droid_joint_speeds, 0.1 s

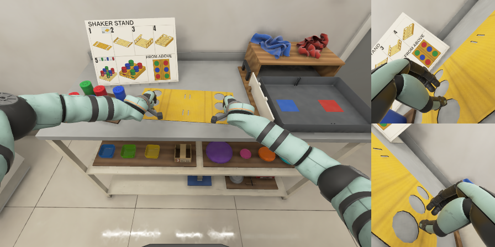R joints 50 34 -44 83 21 -68 81, 660 -171 858, 37 -3 -93, 93 -7 37, 20, tips 13 23 104, 18 55 105, 3 56 105. L joints 85 41 -101 76 28 -46 115, 685 140 862, 37 -3 -93, -93 8 -37, 20, tips 12 -23 105, 18 -55 105, 3 -55 105. Torso joints 246. Base. Head 0 42. Camera 141 0 1368, 65 0 -76, 0 -100 0

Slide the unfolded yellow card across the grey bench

[0.03, -0.21, -0.04, -0.13, -0.14, -0.05, 0.06, 0.76, 0.000, 0.000, 0.000, 0.000, 0.000, 0.000, 0.000, 0.000, 0.000, -0.12, 0.08, 0.02, -0.05, -0.18, 0.15, 0.00, 0.76, 0.000, 0.000, 0.000, 0.000, 0.000, 0.000, 0.000, 0.000, 0.000, 0.000, 0.000, 0.000, 0.00, 0.00, 0.00]
